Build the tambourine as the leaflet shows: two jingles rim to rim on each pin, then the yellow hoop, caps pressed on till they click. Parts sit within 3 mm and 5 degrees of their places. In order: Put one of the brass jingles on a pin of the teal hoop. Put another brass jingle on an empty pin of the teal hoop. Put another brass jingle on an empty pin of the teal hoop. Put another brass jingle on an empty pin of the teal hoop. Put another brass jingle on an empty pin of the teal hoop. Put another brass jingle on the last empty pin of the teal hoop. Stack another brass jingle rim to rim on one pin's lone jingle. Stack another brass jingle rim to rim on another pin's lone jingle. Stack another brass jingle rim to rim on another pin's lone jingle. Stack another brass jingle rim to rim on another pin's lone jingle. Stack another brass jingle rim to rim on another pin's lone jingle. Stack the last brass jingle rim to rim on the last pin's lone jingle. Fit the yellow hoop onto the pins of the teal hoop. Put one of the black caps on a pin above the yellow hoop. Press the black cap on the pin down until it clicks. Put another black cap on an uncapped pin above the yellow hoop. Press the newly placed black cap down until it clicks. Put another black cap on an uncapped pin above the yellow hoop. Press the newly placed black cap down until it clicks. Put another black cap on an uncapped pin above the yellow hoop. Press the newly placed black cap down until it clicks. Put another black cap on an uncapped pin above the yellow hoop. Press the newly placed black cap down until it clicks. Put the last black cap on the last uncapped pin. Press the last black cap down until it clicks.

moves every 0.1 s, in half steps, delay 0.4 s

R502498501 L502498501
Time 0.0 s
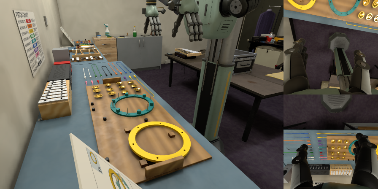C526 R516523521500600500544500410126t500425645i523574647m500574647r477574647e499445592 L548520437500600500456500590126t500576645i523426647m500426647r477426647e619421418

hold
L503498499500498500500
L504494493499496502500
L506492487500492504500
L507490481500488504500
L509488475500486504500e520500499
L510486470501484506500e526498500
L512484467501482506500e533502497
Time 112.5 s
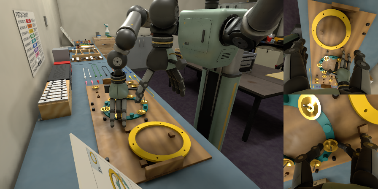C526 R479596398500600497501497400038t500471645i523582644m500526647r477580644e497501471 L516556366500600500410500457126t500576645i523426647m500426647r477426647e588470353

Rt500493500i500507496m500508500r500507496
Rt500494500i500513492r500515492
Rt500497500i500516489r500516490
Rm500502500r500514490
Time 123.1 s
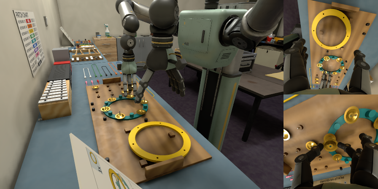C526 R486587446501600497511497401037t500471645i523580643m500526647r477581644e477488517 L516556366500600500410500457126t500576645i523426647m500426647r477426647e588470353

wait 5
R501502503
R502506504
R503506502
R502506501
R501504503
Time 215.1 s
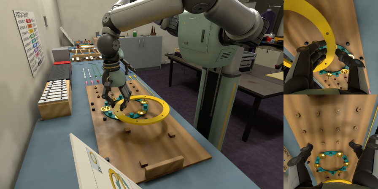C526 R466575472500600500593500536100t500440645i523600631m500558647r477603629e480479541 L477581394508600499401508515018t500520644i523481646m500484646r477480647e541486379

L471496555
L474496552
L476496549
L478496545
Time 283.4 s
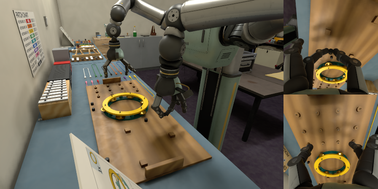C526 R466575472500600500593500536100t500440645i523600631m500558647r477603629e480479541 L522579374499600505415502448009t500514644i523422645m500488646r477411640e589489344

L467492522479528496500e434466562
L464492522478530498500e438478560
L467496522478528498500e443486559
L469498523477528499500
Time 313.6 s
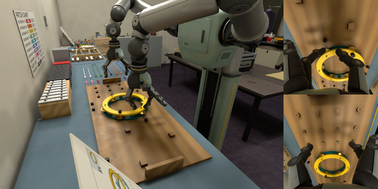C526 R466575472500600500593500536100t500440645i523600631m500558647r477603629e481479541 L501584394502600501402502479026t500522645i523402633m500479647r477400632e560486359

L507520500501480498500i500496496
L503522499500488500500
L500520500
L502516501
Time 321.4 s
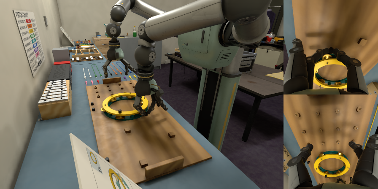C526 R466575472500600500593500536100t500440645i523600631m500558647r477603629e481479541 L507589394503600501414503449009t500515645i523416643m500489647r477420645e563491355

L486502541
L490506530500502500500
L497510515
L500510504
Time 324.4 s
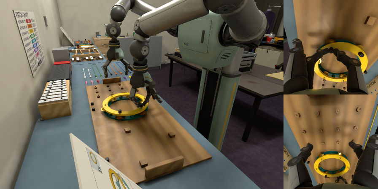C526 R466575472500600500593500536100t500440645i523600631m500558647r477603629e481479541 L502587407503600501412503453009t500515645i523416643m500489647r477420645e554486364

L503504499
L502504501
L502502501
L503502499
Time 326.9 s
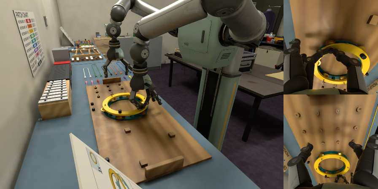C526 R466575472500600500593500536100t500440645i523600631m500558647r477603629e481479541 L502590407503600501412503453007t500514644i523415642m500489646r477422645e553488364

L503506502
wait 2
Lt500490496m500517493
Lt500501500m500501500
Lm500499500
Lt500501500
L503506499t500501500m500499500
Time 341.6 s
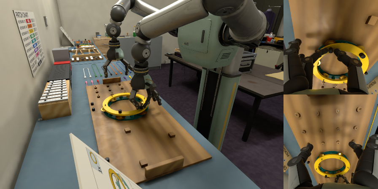C526 R466575472500600500593500536100t500440645i523600631m500558647r477603629e481479541 L502590407501600500411501453017t500518645i523417642m500484647r477417643e554487364

Lr500496497
Li500495496
Lr500496497
Lr500496496
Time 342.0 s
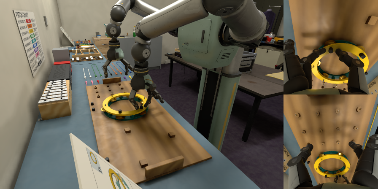C526 R466575472500600500593500536100t500440645i523600631m500558647r477603629e481479541 L502590407501600500411501453026t500522645i523404634m500479647r477405636e554487364

Lr500496496
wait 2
L503494499
L503486499
L501476498
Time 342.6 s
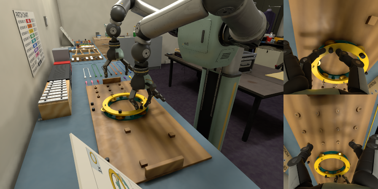C526 R466575472500600500593500536100t500440645i523600631m500558647r477603629e481479541 L502590407501600500411501453026t500523645i523397629m500479647r477402633e554487364

L499468494
L492472478
L485482460
L479492444500498500500
L476496434500496500500
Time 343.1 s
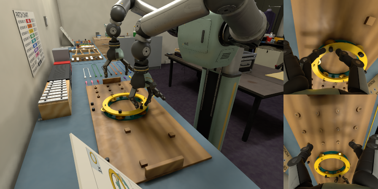C526 R466575472500600500593500536100t500440645i523600631m500558647r477603629e481479541 L502587406501600500411501453026t500523645i523397629m500479647r477402633e554486364

L474498426500494500500e506502494
L472498425500494500500e502502497
L473500423500494500500e498506499
L474502419500494500500
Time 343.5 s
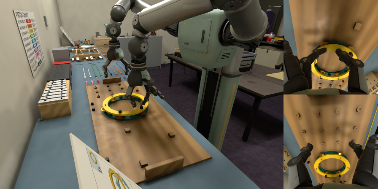C526 R466575472500600500593500536100t500440645i523600631m500558647r477603629e481479541 L498583399501600500412501453026t500523645i523397629m500479647r477402633e557485362

L472500418500494500500
L470496417500494500500
L470496417500494500500
L469496418500494500500
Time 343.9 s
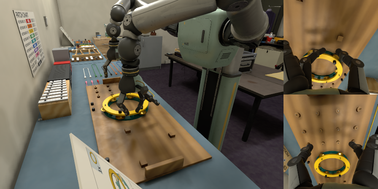C526 R466575472500600500593500536100t500440645i523600631m500558647r477603629e481479541 L493583384501600500414501450026t500523645i523397629m500479647r477402633e558485361

L470498421500496500500
L472500422498496499500
L473500428498494499500
L475502436
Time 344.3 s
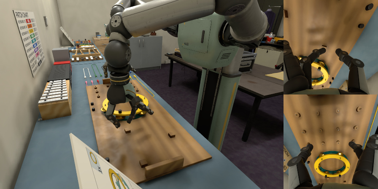C526 R466575472500600500593500536100t500440645i523600631m500558647r477603629e481479541 L485583364502600501416502445026t500523645i523397629m500479647r477402633e556488362

L483516456
L492530476
L498536489
L502534497
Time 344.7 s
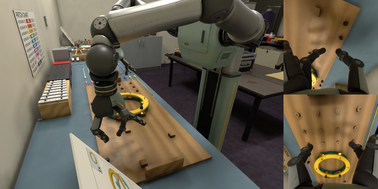C526 R466575472500600500593500536100t500440645i523600631m500558647r477603629e481479541 L478583347503600502418504442026t500523645i523397629m500479647r477402633e547493369

L503528499
L504518500
hold
hold
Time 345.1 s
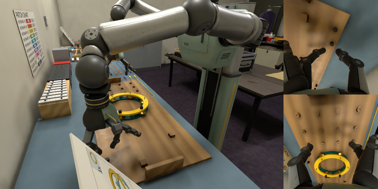C526 R466575472500600500593500536100t500440645i523600631m500558647r477603629e481479541 L475589340503600502419504442026t500523645i523397629m500479647r477402633e541501373

hold
hold
hold
hold
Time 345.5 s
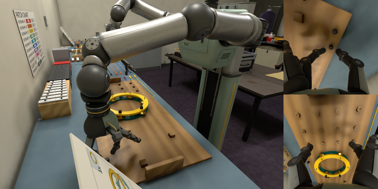C526 R466575472500600500593500536100t500440645i523600631m500558647r477603629e481479541 L475593339503600502419503442026t500523645i523397629m500479647r477402633e541504373

hold
hold
L505500503
L507500504
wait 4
L504502500
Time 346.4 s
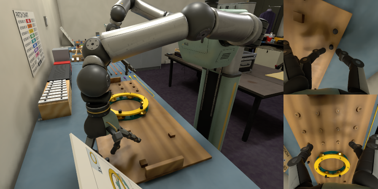C526 R466575472500600500593500536100t500440645i523600631m500558647r477603629e481479541 L475594340503600501419503442026t500523645i523397629m500479647r477402633e541504373

L506506502
L506510502
L504510500
L504510500
L503510502
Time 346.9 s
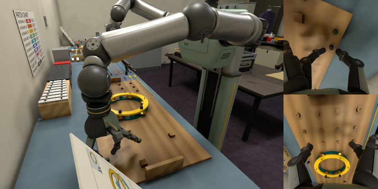C526 R466575472500600500593500536100t500440645i523600631m500558647r477603629e481479541 L476594339503600501419503442026t500523645i523397629m500479647r477402633e541504372

L504510500
L504506500
L503502502
L503500502
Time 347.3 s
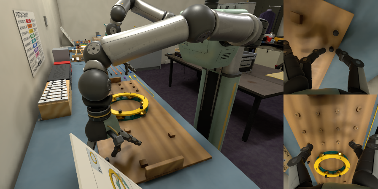C526 R466575472500600500593500536100t500440645i523600631m500558647r477603629e481479541 L476596339503600501419503442026t500523645i523397629m500479647r477402633e541505372

hold
hold
hold
hold
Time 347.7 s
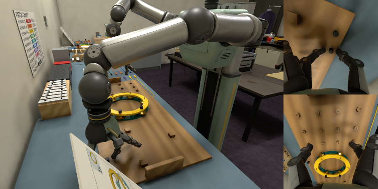C526 R466575472500600500593500536100t500440645i523600631m500558647r477603629e481479541 L476598339503600502419503442026t500523645i523397629m500479647r477402633e541506372

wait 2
Lt500496500m500504500
Lt500494500m500506500
hold
Lt500499500m500506500
Lt500500499m500506499
Lm500506500
Lm500506500
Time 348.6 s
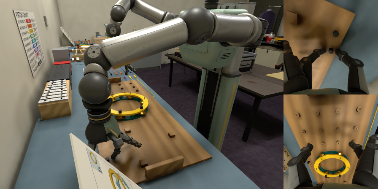C526 R466575472500600500593500536100t500440645i523600631m500558647r477603629e481479541 L476598339503600501419503442022t500521645i523397629m500481647r477402633e541506372

Lm500505500
Lm500506500
L505496503t500498499m500502499
L505492503t500495498i500502502m500506497r500497497
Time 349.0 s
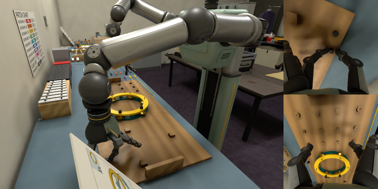C526 R466575472500600500593500536100t500440645i523600631m500558647r477603629e481479541 L476598339503600501419503442015t500521645i523397629m500488647r477402633e541506372

L503490502t500492497i500506505m500509495r500501500
L503488502t500493498r500504503
Lt500495499i500506505m500505498r500504503
Lt500497500i500506505m500503499r500501500
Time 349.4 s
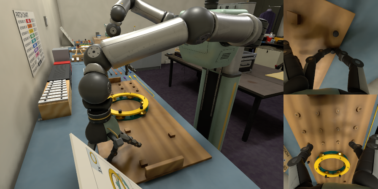C526 R466575472500600500593500536100t500440645i523600631m500558647r477603629e481479541 L476598339503600501419503442012t500522645i523397629m500492647r477402633e541506372

L504498500i500506504r500497498
Li500503502
Li500500499r500495496
Li500501501r500496497
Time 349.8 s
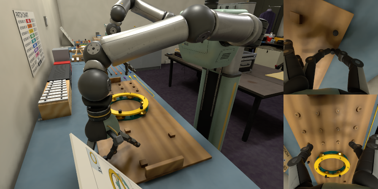C526 R466575472500600500593500536100t500440645i523600631m500558647r477603629e481479541 L476596339503600501419503442009t500520644i523403634m500493646r477408638e541505372

L505498503
hold
Li500501500
Li500498498
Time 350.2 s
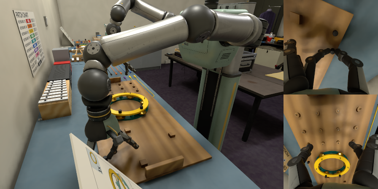C526 R466575472500600500593500536100t500440645i523600631m500558647r477603629e481479541 L476596339503600501419503442010t500520645i523408637m500492646r477407637e541505372

L503494502
L503488502i500501500
L503482502
L505476503
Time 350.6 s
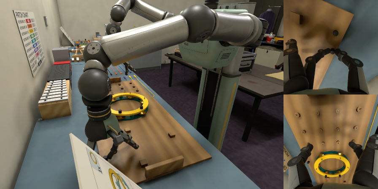C526 R466575472500600500593500536100t500440645i523600631m500558647r477603629e481479541 L476596339503600501419503442010t500520645i523409638m500492646r477405635e541505372

L504468500
L506464502
L507460504
L509464515
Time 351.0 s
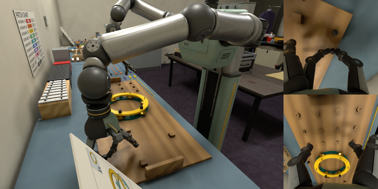C526 R466575472500600500593500536100t500440645i523600631m500558647r477603629e481479541 L476595339503600501419503442010t500520645i523408637m500492646r477404635e541504372

L516478534
L521490549
L521494559
L522496562501502498500
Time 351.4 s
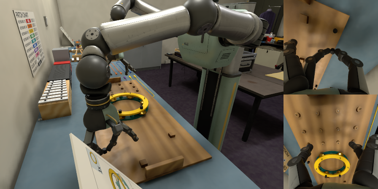C526 R466575472500600500593500536100t500440645i523600631m500558647r477603629e481479541 L476587339503600501419503442010t500520645i523410638m500492646r477404635e542499373

L524498563
L524500566502502501500
L526500567502502501500
L526498567500502500500
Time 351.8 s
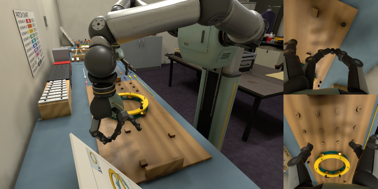C526 R466575472500600500593500536100t500440645i523600631m500558647r477603629e481479541 L479584349503600501419503442010t500520645i523410638m500492646r477404635e548493367

L527498569
L526498571501502498500
L526496571501504498500
L526498571
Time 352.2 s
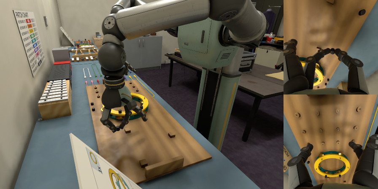C526 R466575472500600500593500536100t500440645i523600631m500558647r477603629e481479541 L484584362503600502418503443010t500520645i523410638m500492646r477404635e554490363

L527500572502502501500
L530500572502502501500
L528498571500504500500e492492509
L527498569e487476520
